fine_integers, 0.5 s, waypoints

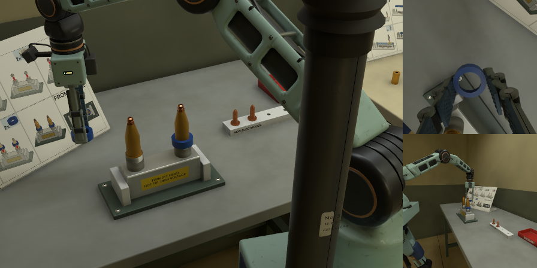R 538 391 146, -2 0 -100, 100 -10 -2, 45. Base. Camera -476 335 775, 82 -17 -55, -21 -98 -2
53829,39058,14553,-23175,-21018,229,4450,0,0,0

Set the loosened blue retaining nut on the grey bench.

54426,39820,6246,-30481,-7449,162,3676,-1,-1,1
